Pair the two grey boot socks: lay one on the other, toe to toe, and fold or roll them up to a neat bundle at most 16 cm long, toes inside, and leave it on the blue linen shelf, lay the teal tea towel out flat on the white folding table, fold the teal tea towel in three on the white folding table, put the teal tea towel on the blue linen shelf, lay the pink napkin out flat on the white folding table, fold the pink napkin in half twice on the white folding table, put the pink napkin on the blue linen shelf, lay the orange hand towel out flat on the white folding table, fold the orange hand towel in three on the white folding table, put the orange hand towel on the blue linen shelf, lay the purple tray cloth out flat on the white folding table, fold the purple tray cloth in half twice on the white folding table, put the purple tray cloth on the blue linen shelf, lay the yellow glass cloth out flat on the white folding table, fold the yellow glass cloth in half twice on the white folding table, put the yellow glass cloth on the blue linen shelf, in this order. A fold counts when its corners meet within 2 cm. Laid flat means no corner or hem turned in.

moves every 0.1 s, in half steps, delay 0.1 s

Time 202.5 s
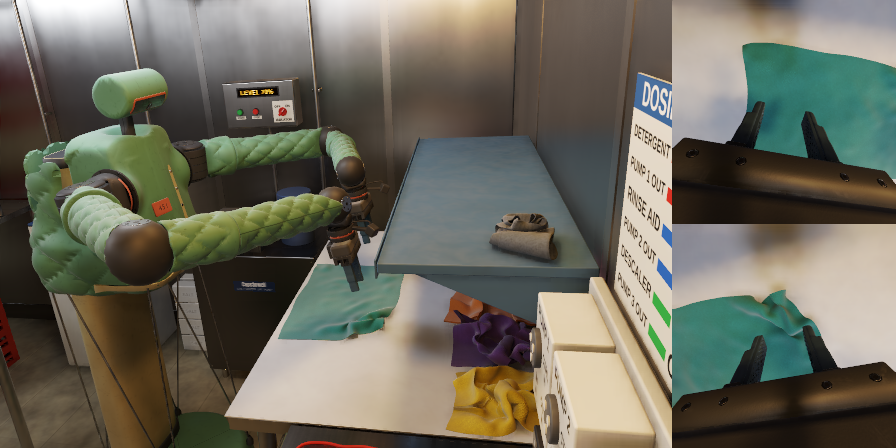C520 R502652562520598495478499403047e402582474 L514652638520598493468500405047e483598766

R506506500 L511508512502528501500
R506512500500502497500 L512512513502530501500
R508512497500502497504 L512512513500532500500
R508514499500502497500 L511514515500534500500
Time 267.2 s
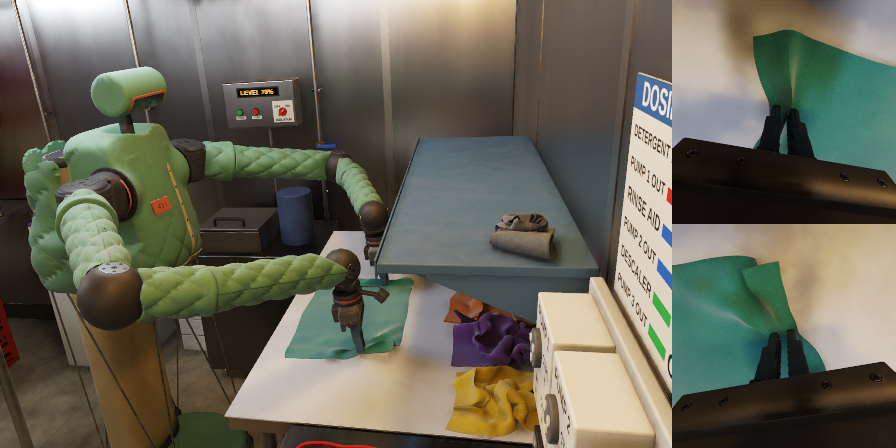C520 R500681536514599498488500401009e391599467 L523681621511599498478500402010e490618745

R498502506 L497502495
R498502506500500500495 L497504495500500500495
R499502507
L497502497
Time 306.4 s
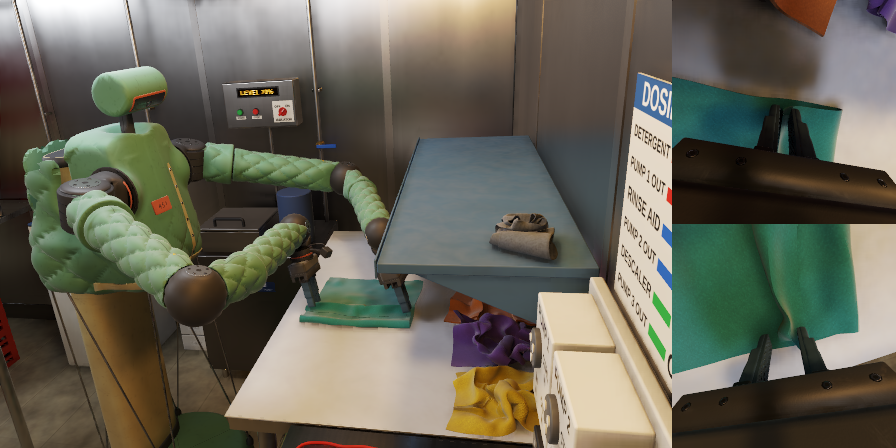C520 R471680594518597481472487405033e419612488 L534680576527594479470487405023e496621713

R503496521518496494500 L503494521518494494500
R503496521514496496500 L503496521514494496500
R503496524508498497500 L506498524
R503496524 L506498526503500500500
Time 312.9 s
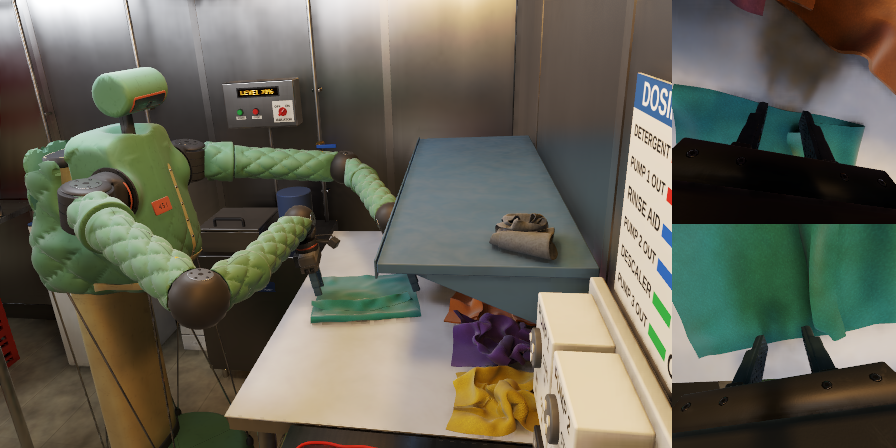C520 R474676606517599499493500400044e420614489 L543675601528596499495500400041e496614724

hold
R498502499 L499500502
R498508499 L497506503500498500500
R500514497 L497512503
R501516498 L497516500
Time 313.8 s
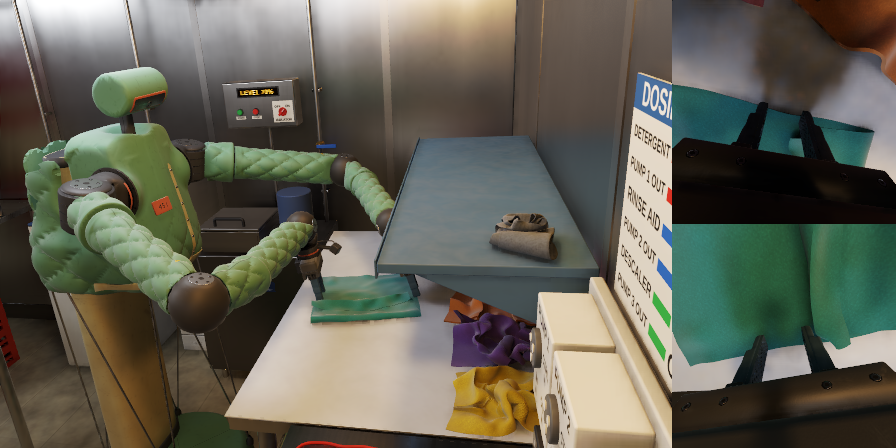C520 R475680605517599499493500400044e419617489 L543680601528596499496500400041e495617724

R499498502500498500500
L499496502
hold
hold
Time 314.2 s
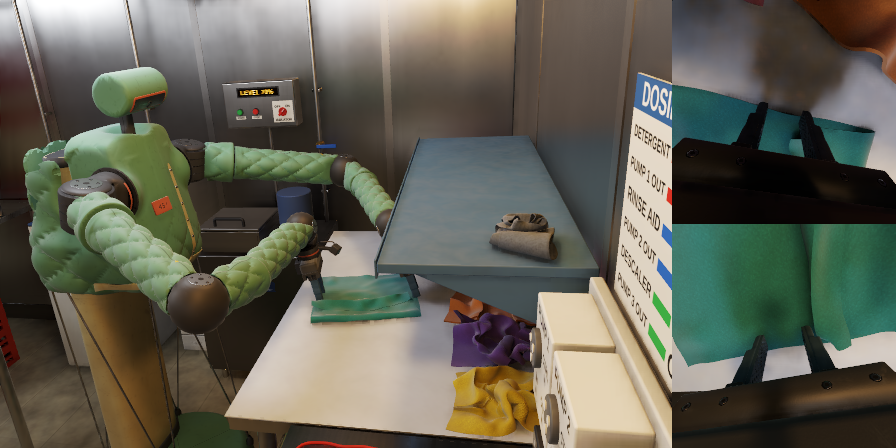C520 R475681605517599499494500400044e419617489 L543680602528596499496500400041e495617725

R499498502 L499498502
R499500502 L499502502
R499502502 L500504500
R499504502 L500502500
R499504502 L500502500
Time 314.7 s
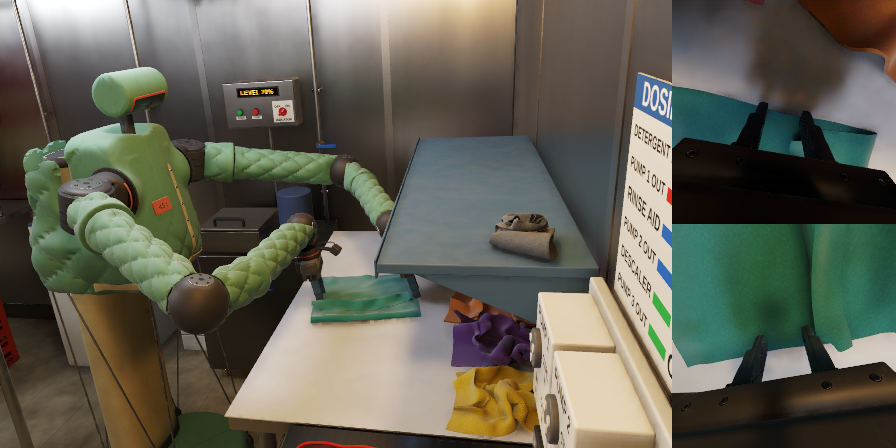C520 R475681605517599499494500400044e419617489 L543681602528596499496500400041e495617724

R499504502
L499504502
R498504499500500500492 L499504502500500500492
hold
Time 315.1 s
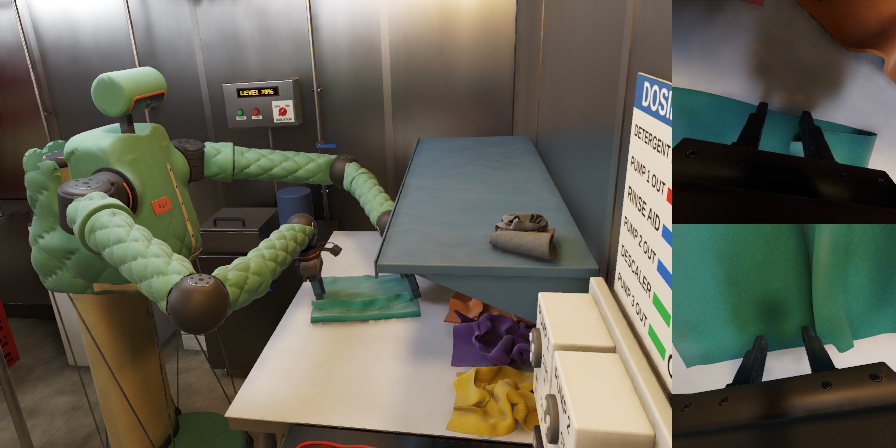C520 R475681605517599499494500400044e420617489 L544681602528596499496500400041e495617724

hold
R499502502
R499502502500500500496 L497504500500500500496
hold
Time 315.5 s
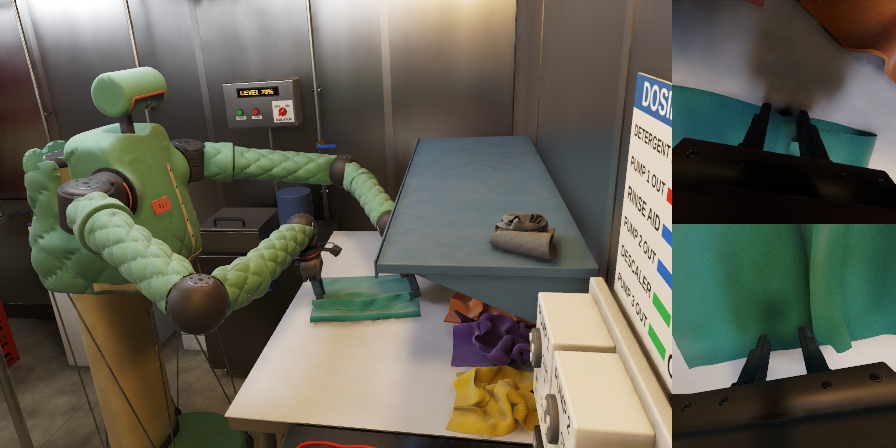C520 R475681605517599499494500400036e419617489 L544681602528596499496500400033e495617724

R497504500500500500493 L497502500500500500495
hold
R497502500500500500495 L497502500499500502494
L497504500
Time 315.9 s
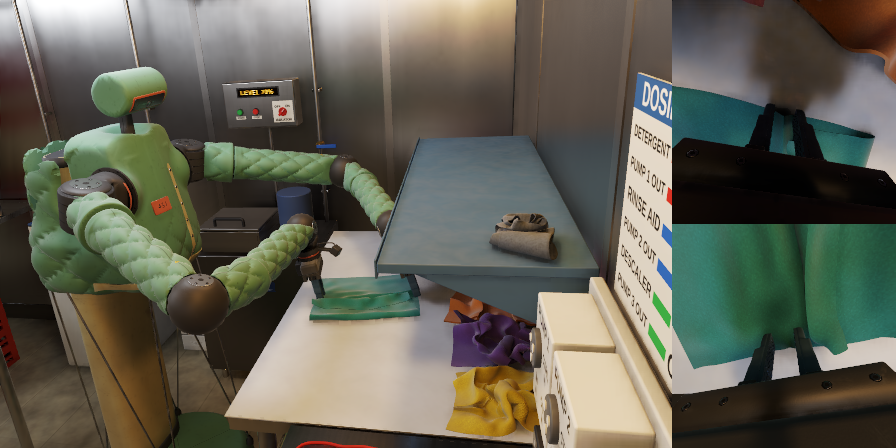C520 R475681605517599499494500400026e419617489 L544681602528596499497500400024e495617724

R499502502500500500494 L499504502500500500496
L497502500
R498502499500500500495 L497502500500500500495
hold
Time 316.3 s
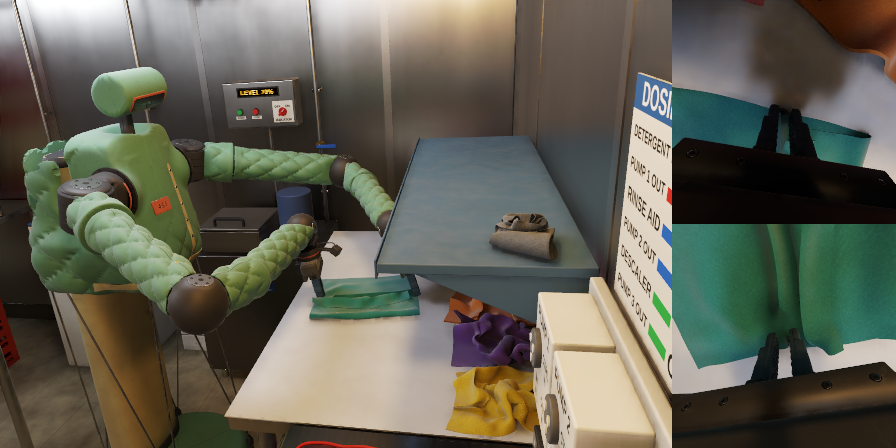C520 R475681605517599499494500400015e420617489 L544681602528596499497500400014e495618724

R497504500500500500497 L499504502500500500497
hold
R497502500500500500495
L497502500
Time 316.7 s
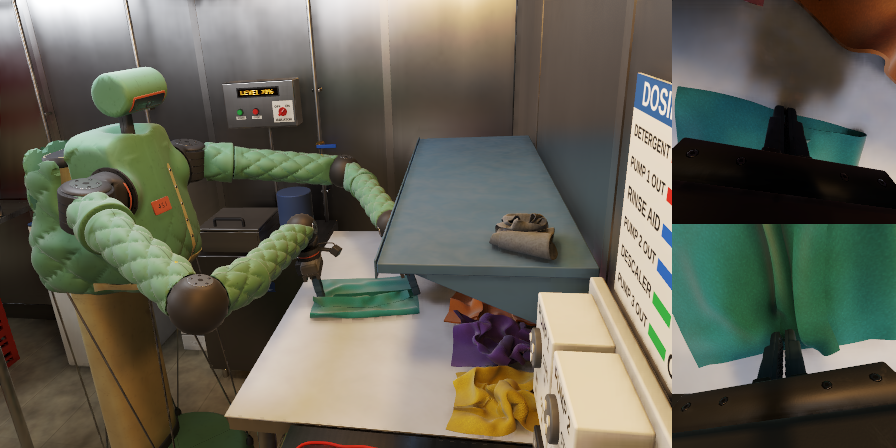C520 R475681605517599499494500400005e419617489 L544681602528596499497500400003e495618724

R499504502
hold
R497502500 L499504502
hold
hold
L499502502
R499504502
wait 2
R497502500
L500504500
hold
L497502500
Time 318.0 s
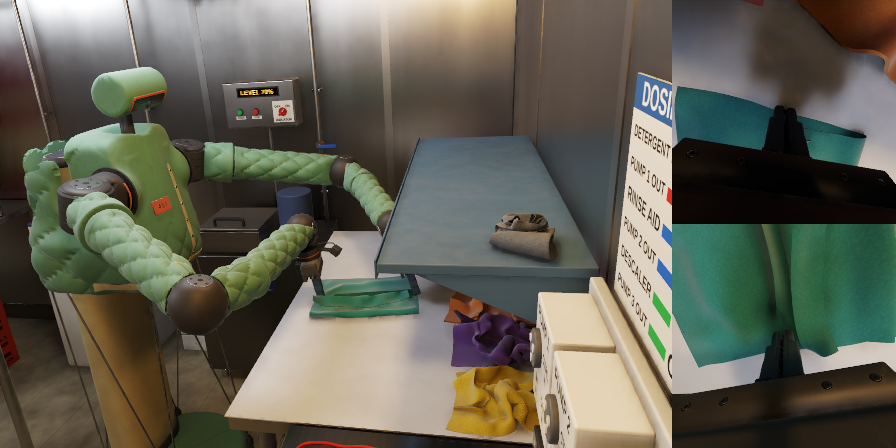C520 R475681605517599499494500400002e419618489 L544681601528596499497500400003e495618724

R499504502
hold
L499504502
R497502500
hold
L497502500
R497504500
L499504502
hold
L497502500
R497502500
L499504502
R497504500
hold
L497502500
R497502500
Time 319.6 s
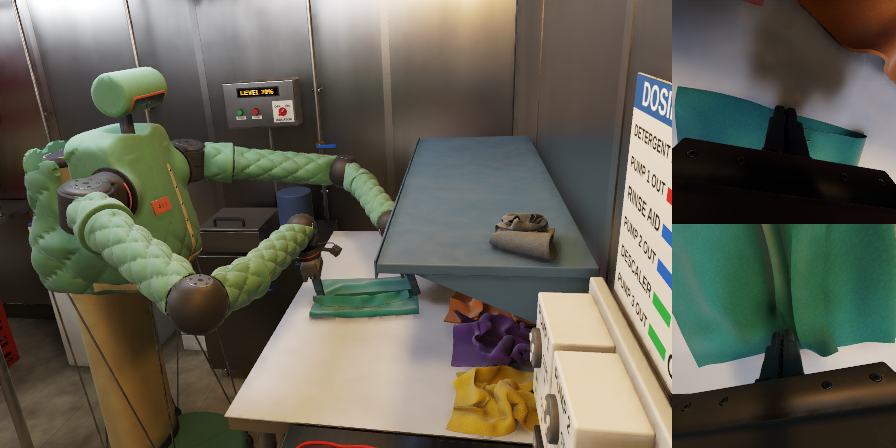C520 R475681605517599499494500400002e419618489 L544681601528596499497500400003e495618724

L499504502
R497504500
hold
L497502500
hold
R497502500 L499504502
hold
hold
R497504500 L499502502
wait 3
R497502500 L499504502
hold
R497504500
L497502500
hold
L499504502
hold
R497502500
L499502502
R497504500
hold
hold
L499504502
R497502500
hold
hold
R496492502 L496494502500500497500
R493482505 L493484502500502494500
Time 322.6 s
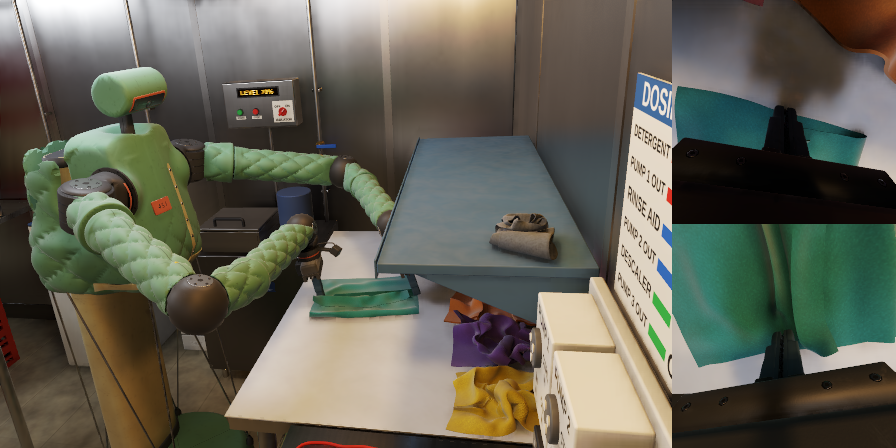C520 R475681605517599499494500400002e419618489 L544681601528596499497500400003e495618724

R494464508498502499500 L492466503501502490500
R492450509 L490448505500502487500
R490442512498500499500 L486438507499504486500
R488440514498500499500 L485438505499504486500e502474507
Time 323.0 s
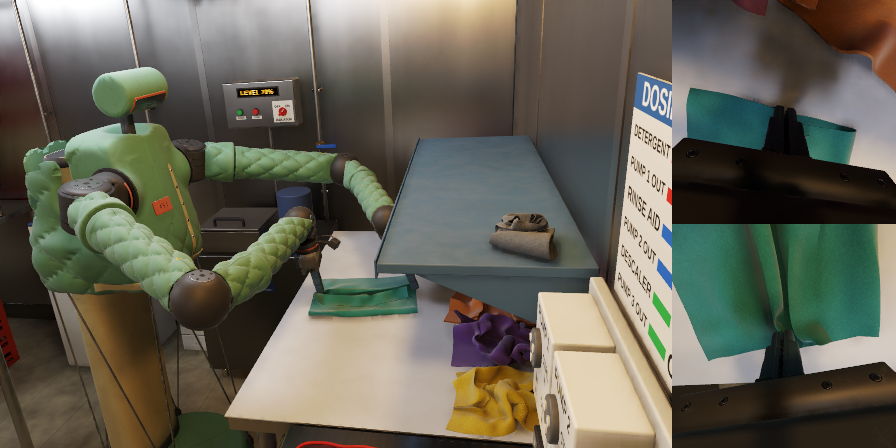C520 R475675606518598498493500400002e421614489 L543675602534594498495500400003e495615726

R488442514 L486442504499504489500
R487444515500502500500 L486442507501504490500
R487446518500504500500 L484446510499504492500
R487444518498504499500 L482444511499504492500
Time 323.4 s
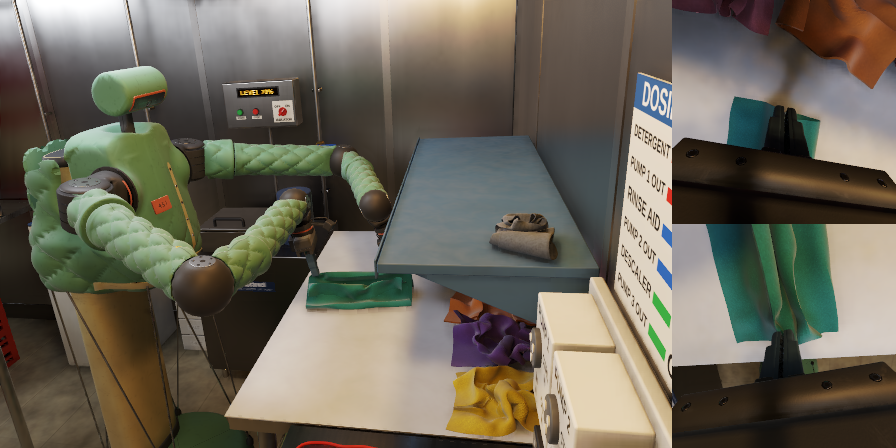C520 R472663609519598498492499400002e423608491 L540662603542591497492500400003e495609730

R486442522500504497500 L482440511499506492500e501474511
R483442523501506498500 L481438510499506492500
R483442523500506500500 L481438510500504494500
R486440522500504500500 L481440507500504494500
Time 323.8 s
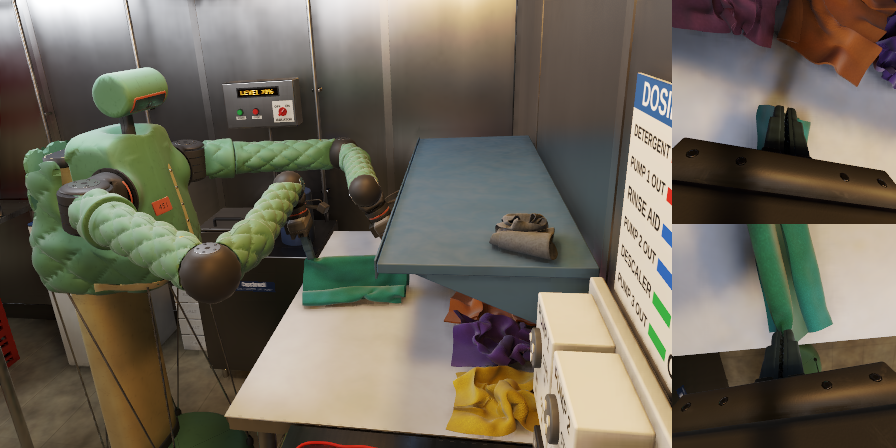C520 R470651613520598497489500401002e427602494 L536650606548588494488500401003e495603734

R490442521500504500500 L486442504500504494500e500476503
R491442516498506499500 L490440502500504494500
R493440515 L490438505500504494500
R493440518500504500500 L491440508500504494500
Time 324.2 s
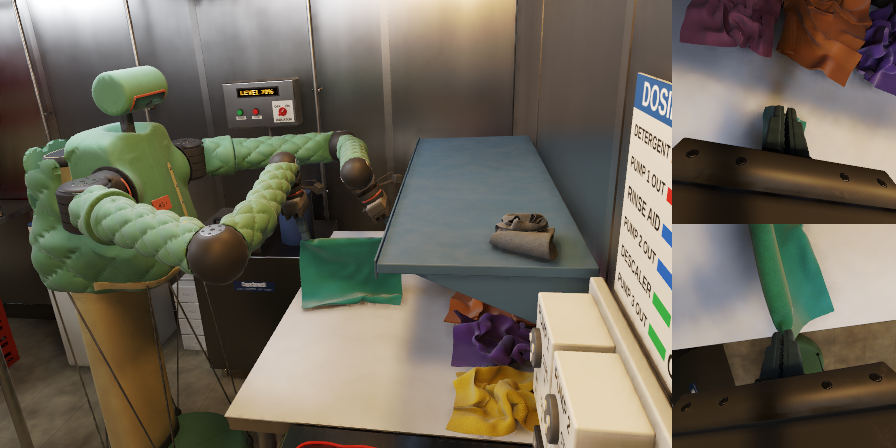C520 R468638618520598496485499401002e431594498 L534637607551586492485500401003e495597737

R493432520500504500500 L494434508
R492430522501504498500 L495434506500504497500
R496426520500504497500 L496428507498504496500e498468506
R497430516498504499500e510456519 L498432509498504496500
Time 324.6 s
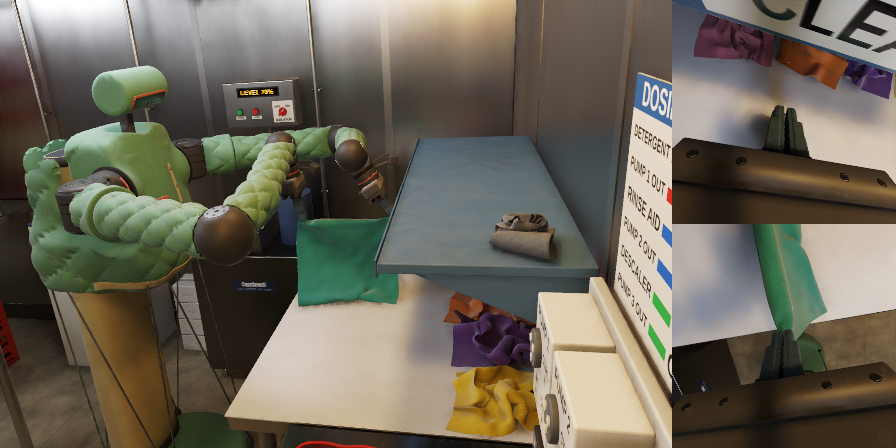C520 R467625622520598496482499402002e434586502 L533624609553584490482500402003e494591739

R498434514e500426513 L496434507501504496500
R500438513501504498500e494422508 L495440506
R498448509 L495448503500502497500
R498458506 L496456502
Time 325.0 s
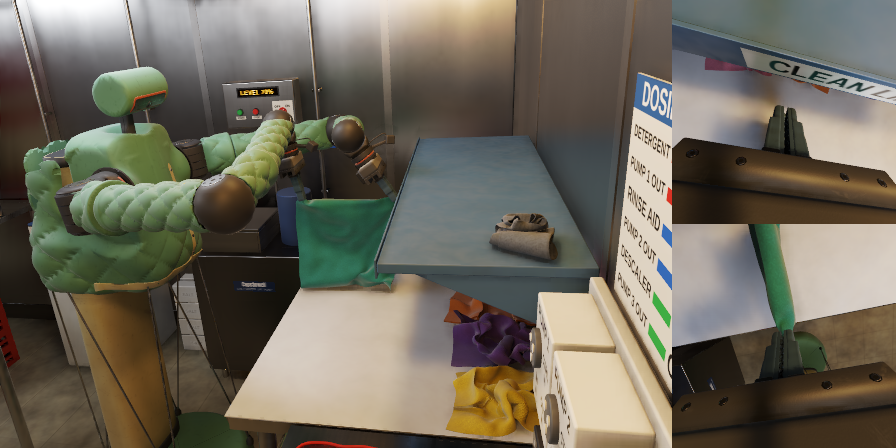C520 R467611625521598494480499402002e435571506 L532611611555583489480500402003e493583741

R498472506500502500500 L499470502500502497500
R498482506 L500480500
R497490503
R496494499
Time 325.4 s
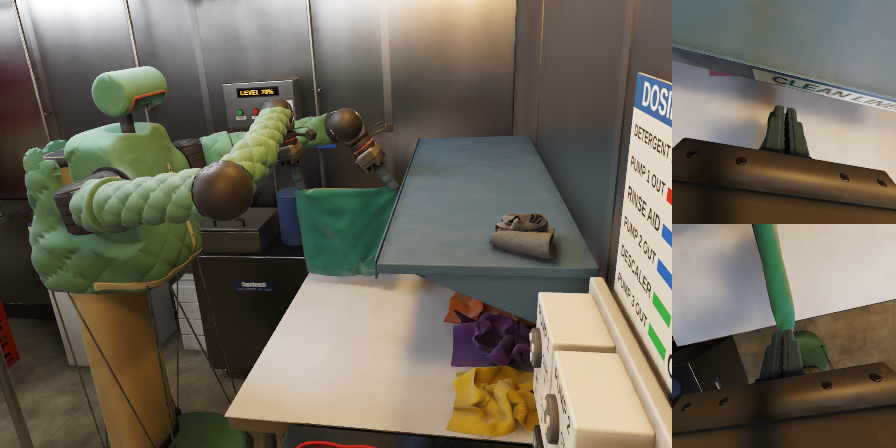C520 R467604627521598494478499402002e435566508 L532604611556582488478500402003e493581742

hold
hold
hold
hold
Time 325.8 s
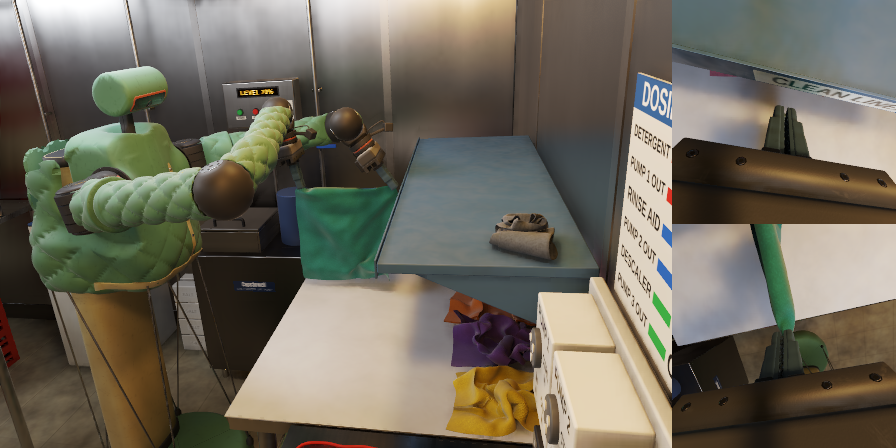C520 R467604627521598494478499402002e435566508 L532604611556582488478500402003e493580742

hold
R497498497 L497496497
R495498496
hold
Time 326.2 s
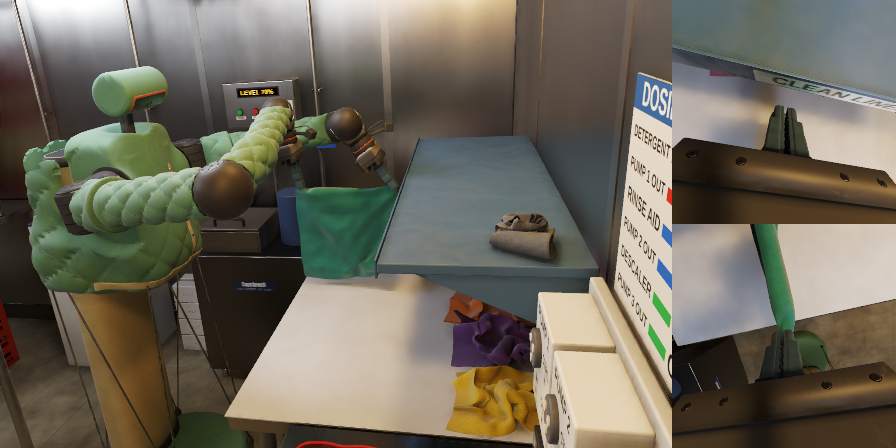C520 R467604627521598494478499402002e435566508 L532604611556582488478500402003e493580742

hold
L497498497
hold
hold
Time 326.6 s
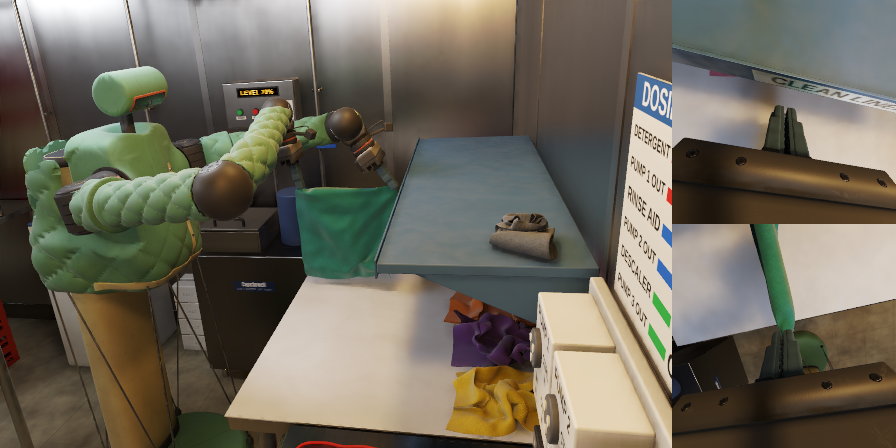C520 R467604627521598494478499402002e435566507 L532604611556582488478500402003e493580741

hold
hold
hold
hold
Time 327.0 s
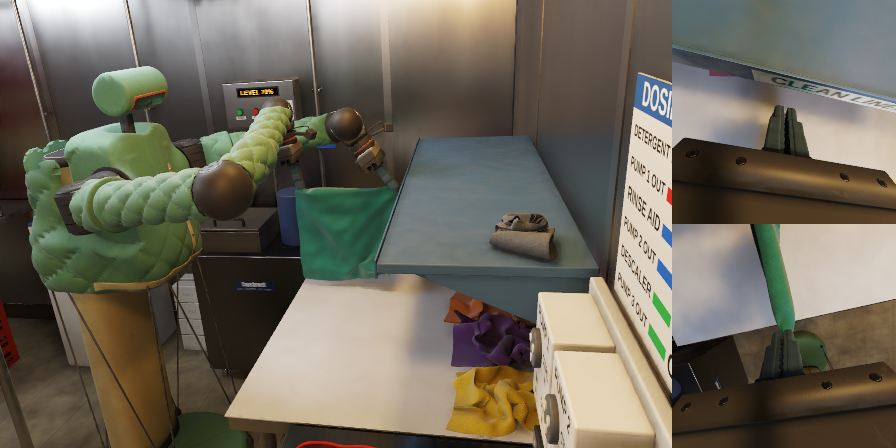C520 R467604627521598494478499402002e435566507 L532604611556582488478500402003e493581741

hold
hold
hold
hold
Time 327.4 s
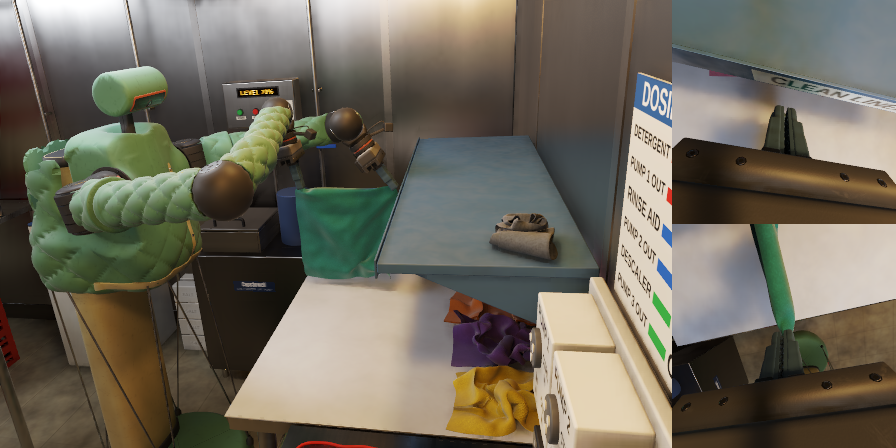C520 R467604627521598494478499402002e435566507 L532604611556582488478500402003e493581741

R497502495 L497502495
R496510486 L498508487
R495518478 L498516480
R495526469501500498500 L499522473
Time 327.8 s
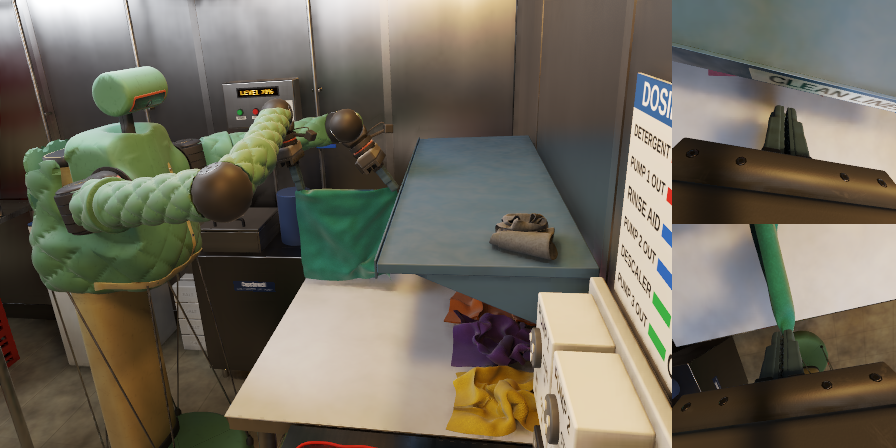C520 R467605626521598494478499402002e434567506 L532605610556582488479500402003e493581740

R494530466 L496528468
R493528468 L494530466
R493526468 L495528469
R495524469 L495524469499502502500
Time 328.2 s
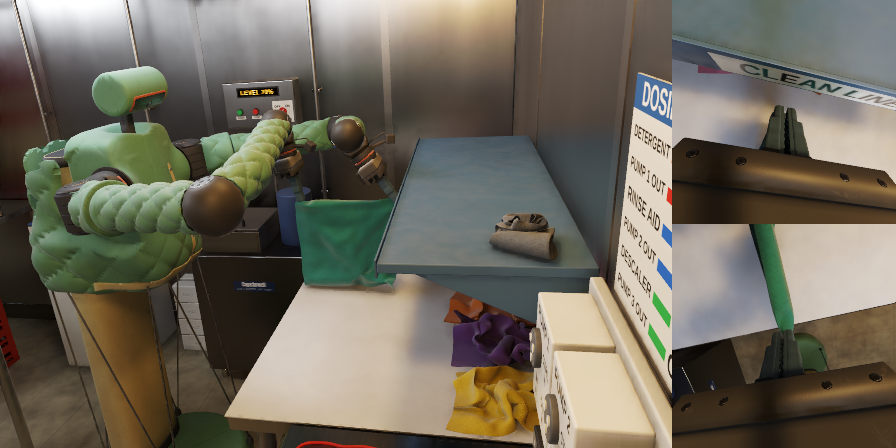C520 R467612619522597495478500402002e430572500 L532612604556582488478500402003e495584735

R492524467 L495522469
R489524464 L494522466499500502500e507512464
R488526461e469526466 L490524462500500503500
R490528462 L488524461
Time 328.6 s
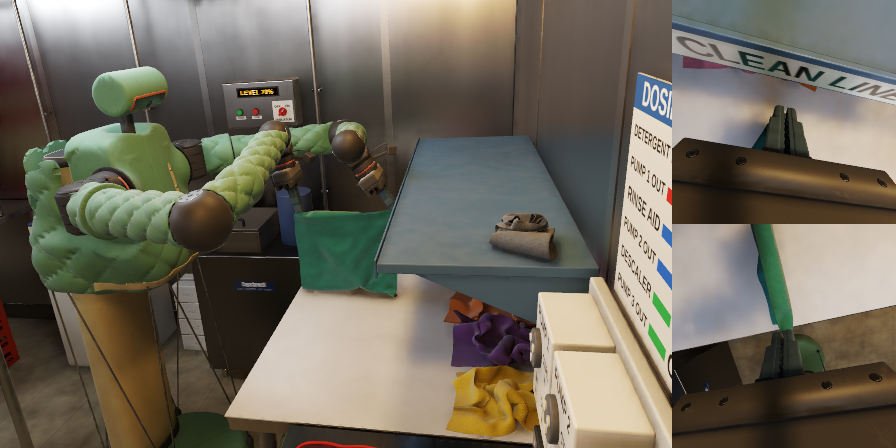C520 R466618612522597495478500402002e425577493 L532618597555582487478499402003e496587729

R490528462 L491522461500500503500
R490530465 L491528461502500504500
R492524469 L493526462
R489526470 L493528465500500503500
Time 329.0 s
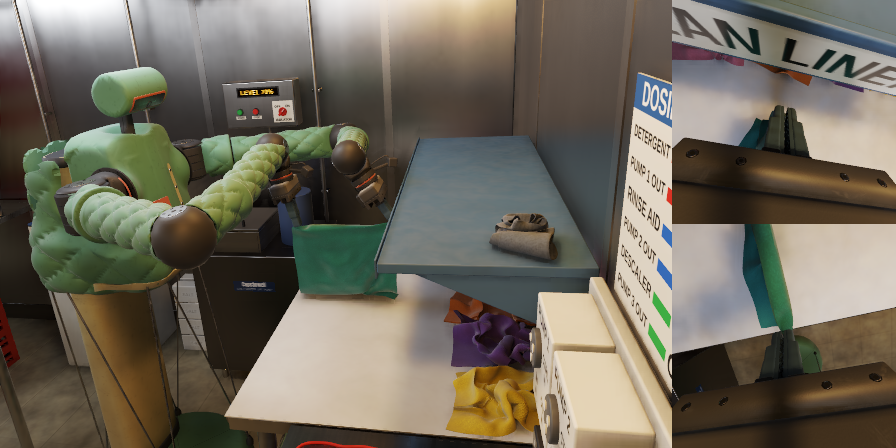C520 R464625603522597495479500402002e418582486 L530624588553584488478500402003e498589720

R489526467 L493528468
R491528464 L493528468500500503500
R489528464 L492530467500500503500
R489530464 L492532467500500503500
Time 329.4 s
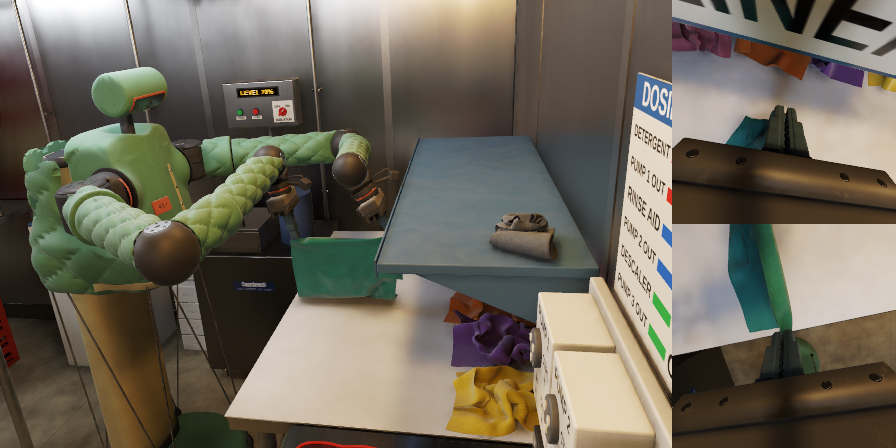C520 R462631595522597495479500402002e411586480 L529630580551585489478500402003e499593713

R490532462e459522471 L490534465500500503500
R491534461500500503500 L489532464500500503500
R493530462 L489532467500500503500e499520457
R494530466 L487530466499502504500
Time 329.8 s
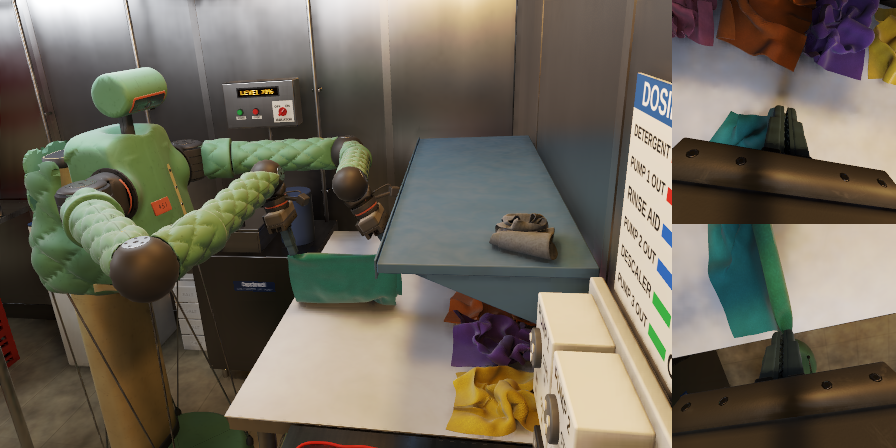C520 R461639587522598495479500402002e402591473 L527638572548587489478500402003e499597704

R493528471 L491526471500500503500
R494528474 L491526474500500503500
R493522481 L493522478500500503500
R493516484 L494518482500500503500
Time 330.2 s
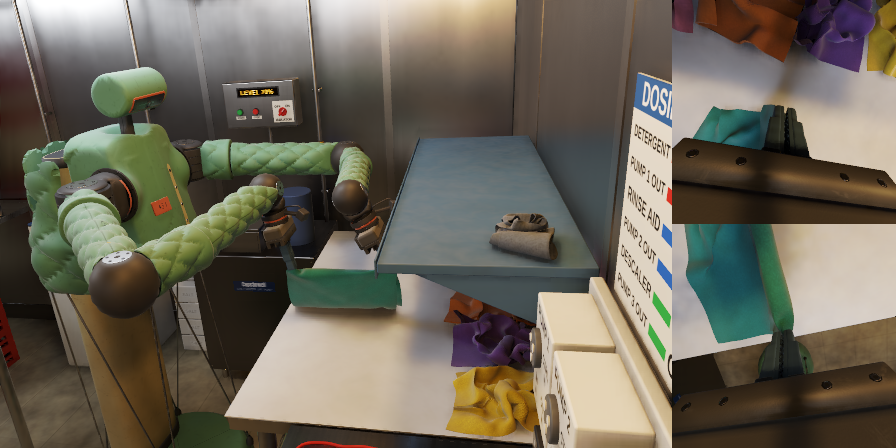C520 R460646579521598495479500402002e394595469 L525645565546588490478500402003e499600697

R493510489 L493512486
R497506495 L495506493
R498502499
hold
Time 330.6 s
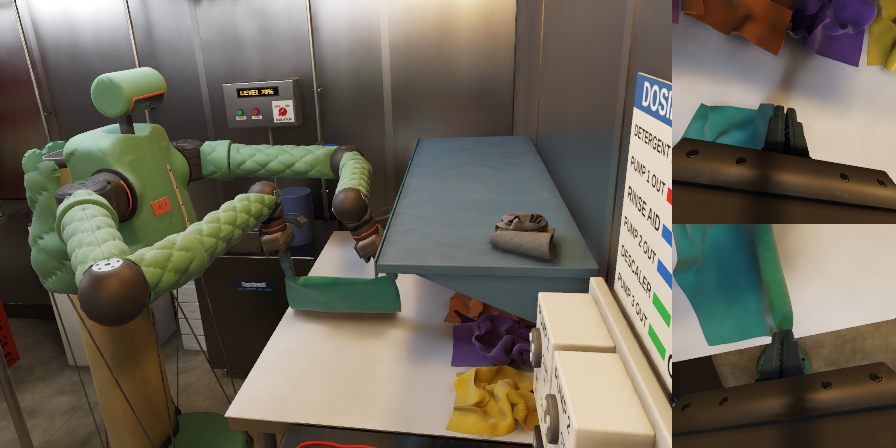C520 R459649576521598495479500402002e391596467 L524649561545589490478500402003e499603694

hold
hold
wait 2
R500496506 L499496504
L500496506
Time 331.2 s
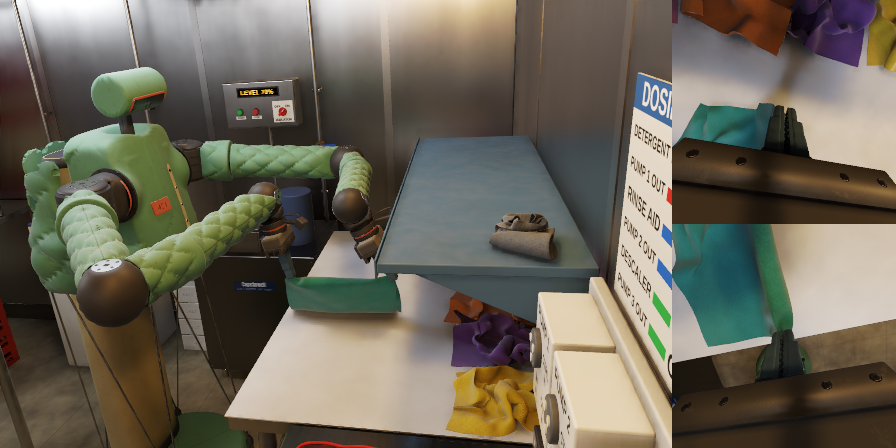C520 R459649576521598495479500402002e391597467 L524649561545589490478500402003e498603694

hold
hold
hold
R499500510500502503500 L498498506
R501502517 L498500509
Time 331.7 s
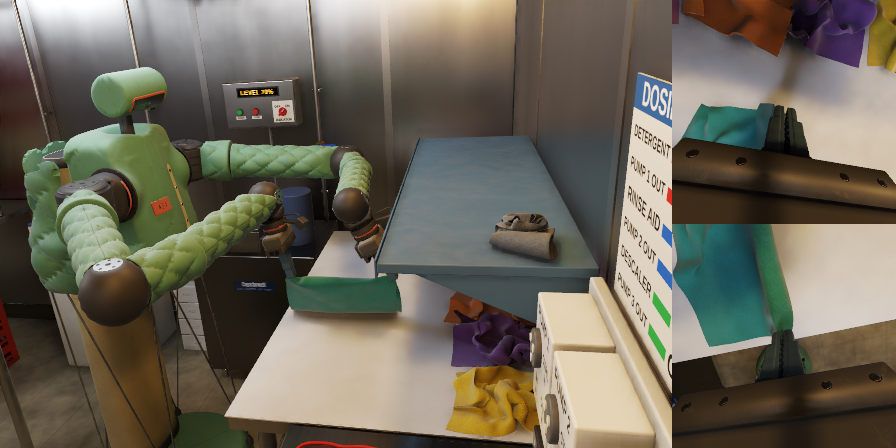C520 R459649576521598495479500402002e391597467 L525649562545589490478500402003e499603694

R501504527 L498506514502502501500
R501506533500502500500 L499510517
R503508537500504500500 L499510520499502502500e499510510
R504508535 L499510520499504502500
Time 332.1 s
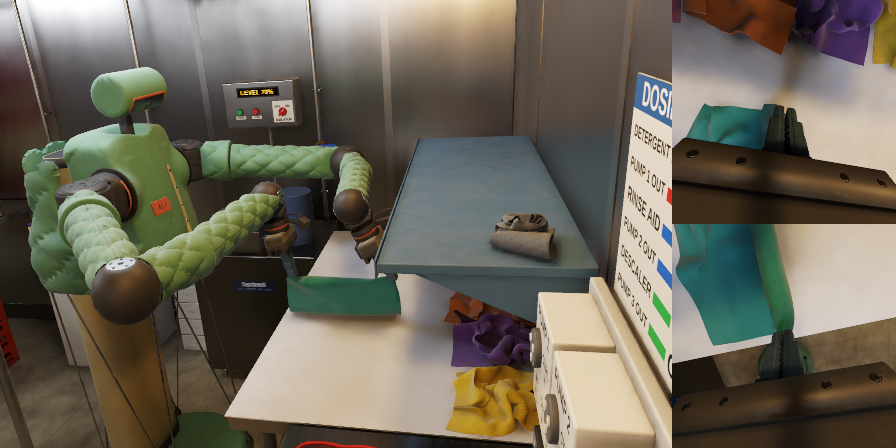C520 R460651581520598495477500403002e396598470 L525650564544589490477500403003e499603696

R503508534497502500500 L500508521497504500500
R501510533496504502500 L500510521496504502500
R503508537493506502500 L502508525495506503500
R503508537490506502500 L502510528492508503500
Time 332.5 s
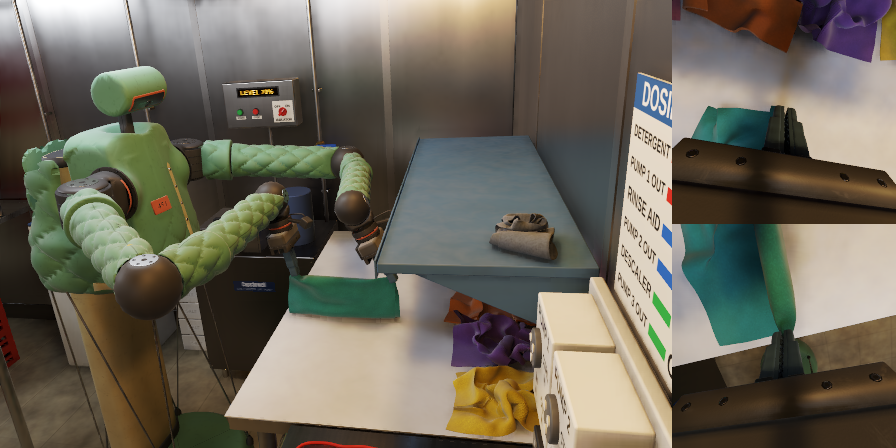C520 R461653588519598493475498403002e405599475 L525653568543589487475498403003e499605702

R503512537489504504500 L504510529489508504500
R503514537489504504500 L501512530490508505500
R503516534489506504500 L499514528490508505500
R504518529490506502500 L501514527490508505500e494520537
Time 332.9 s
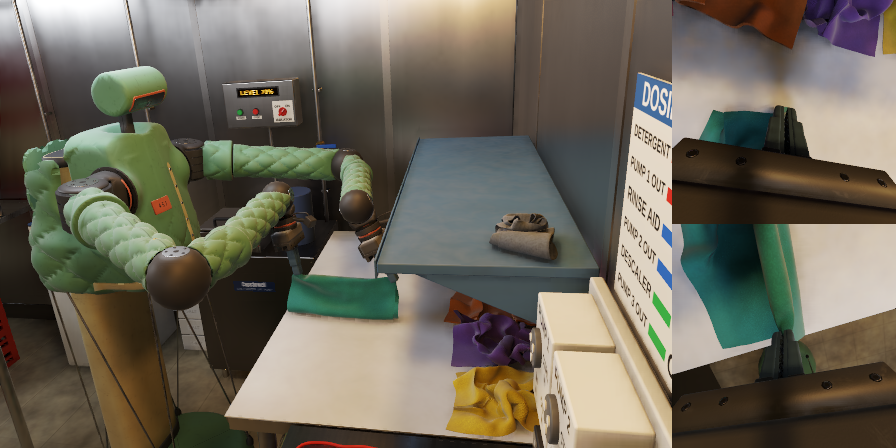C520 R462656595516598485472490405002e416599484 L526656574539590479469491405003e498609712

R504518529490504502500e541504538 L502516528492508503500
R502520531490504505500 L501520530490508505500
R503518534489506507500 L499522528489508507500
R501520535489506507500e547490550 L499524528490506505500
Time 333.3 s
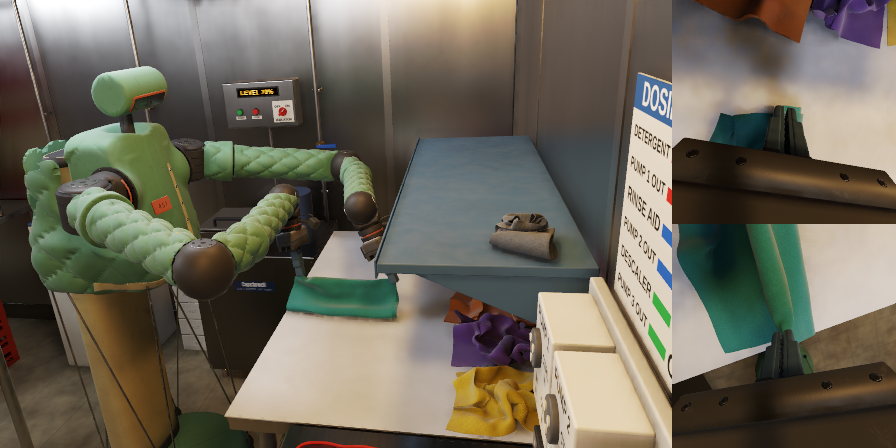C520 R463661601513597478468483407002e425600492 L526660579535589471464484408003e496613722

R501518533489504504500e545466549 L499522526490506505500e494518513
R502516528490504502500e539472547 L503518524492506506500
R502520528489504504500e541476551 L503518524489508507500
R504520527489504504500e540468555 L505518525489508507500
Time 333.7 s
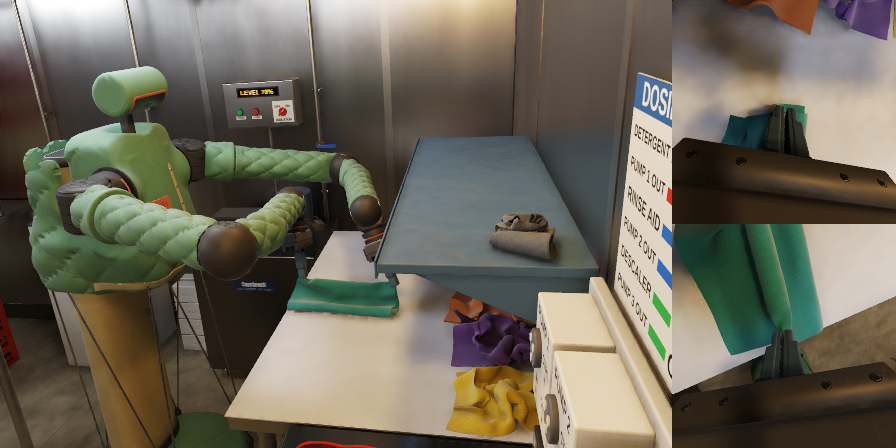C520 R464666608509595469466474410002e435595503 L527666585529588463461476411003e494617730

R504520527489504504500e537476552 L504520527491506508500
R503516524489504504500e532480549 L503518524492506506500
R503512518492502503500e526476543 L500512516493506505500
R501508511496502502500e517478530 L499508510495502503500
